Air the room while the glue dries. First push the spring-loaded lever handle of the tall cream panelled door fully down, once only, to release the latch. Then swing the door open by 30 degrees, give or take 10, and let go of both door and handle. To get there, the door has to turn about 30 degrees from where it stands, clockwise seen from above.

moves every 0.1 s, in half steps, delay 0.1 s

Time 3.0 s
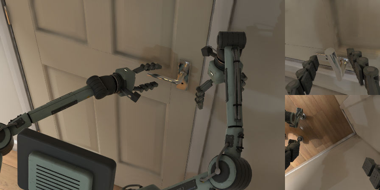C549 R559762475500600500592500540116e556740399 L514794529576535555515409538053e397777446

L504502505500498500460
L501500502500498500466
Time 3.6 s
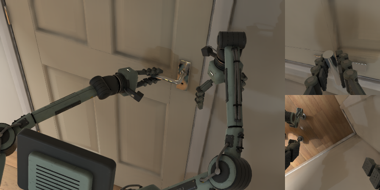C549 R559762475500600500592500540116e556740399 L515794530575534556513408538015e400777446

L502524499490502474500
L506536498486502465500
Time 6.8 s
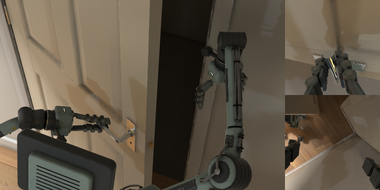C549 R559762474500600500592500540116e556740399 L470794473593532516527408530014e341801430

L460504475506510504500
L473504485506506504500
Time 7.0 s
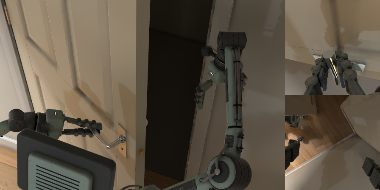C549 R559762474500600500592500540116e556740399 L464794469594533512528408529014e337804426

L484504493506504504500
hold
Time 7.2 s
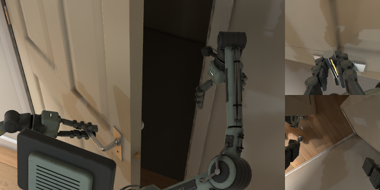C549 R559762474500600500592500540116e556740399 L462794467594533511529408528014e335806424

hold
hold
L499504503506502504519
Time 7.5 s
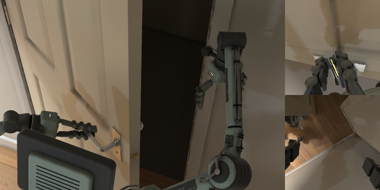C549 R559762474500600500592500540116e556740399 L462794467594533511529408528014e334806424

hold
hold
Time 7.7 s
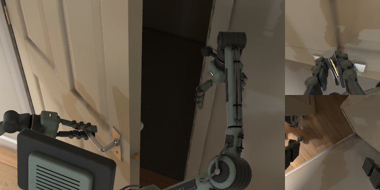C549 R559762474500600500592500540116e556740399 L462794467594533511529408528014e334806424

hold
hold
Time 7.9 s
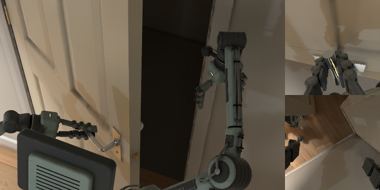C549 R559762474500600500592500540116e556740399 L462795467594533511529408527016e334806424

L499500503503502501500
hold
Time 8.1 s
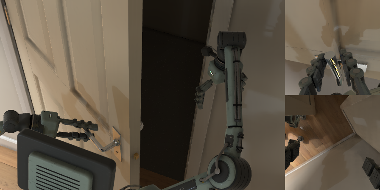C549 R559762475500600500592500540116e556740399 L461795468593534511530408526034e334806424

hold
L487494499500500500540
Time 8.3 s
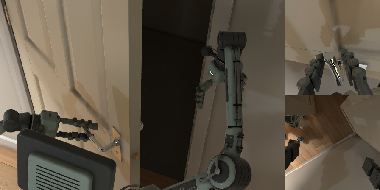C549 R559762475500600500592500540116e556740399 L461795468593534510530408526034e334806424

L462486496500500500540
L437478493500500500540
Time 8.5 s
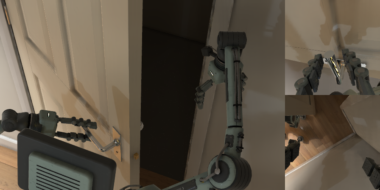C549 R560762475500600500592500540116e556740399 L459794467593534510530408526045e334806423

L421472491500500500530
L424472492e463496455
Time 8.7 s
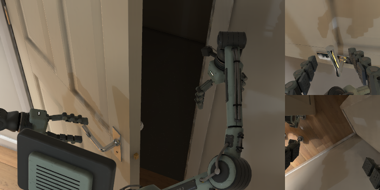C549 R559762475500600500592500540116e556740399 L451791467593534511530408526071e330807420

L437476493e473498465
L459484495e486502480
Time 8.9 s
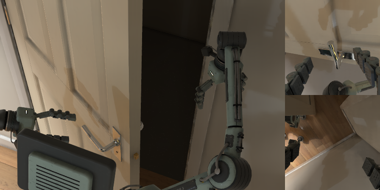C549 R559762475500600500592500540116e556740399 L443788466593534511530408526081e326807415

L482494498e494502491
Le499494498
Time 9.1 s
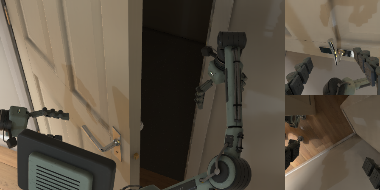C549 R559762475500600500592500540116e556740399 L439787465593534511530408526081e324807412

hold
hold
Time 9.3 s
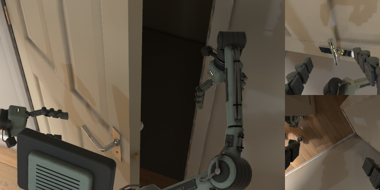C549 R559762475500600500592500540116e556739399 L439787465593534511530408526081e324807412

hold
hold
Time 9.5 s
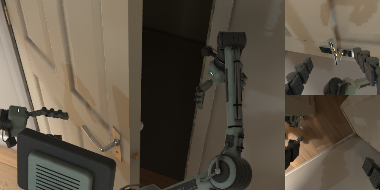C549 R559762475500600500592500540116e556739399 L439787465593534511530408526081e324807412

hold
hold
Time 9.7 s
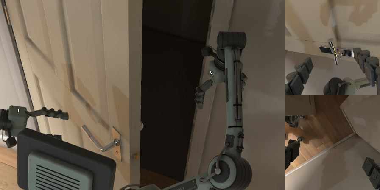C549 R559762475500600500592500540116e556739399 L439787465593534511530408526081e324807412

hold
hold
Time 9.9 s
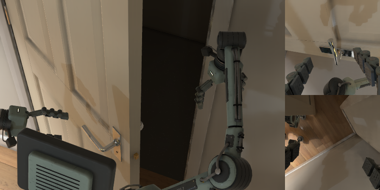C549 R559762475500600500592500540116e556739399 L439787465593534511530408526081e324807412

hold
hold
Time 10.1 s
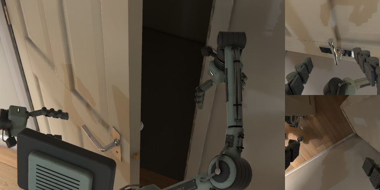C549 R559762475500600500592500540116e556739399 L439787465593534511530408526081e324807412

done
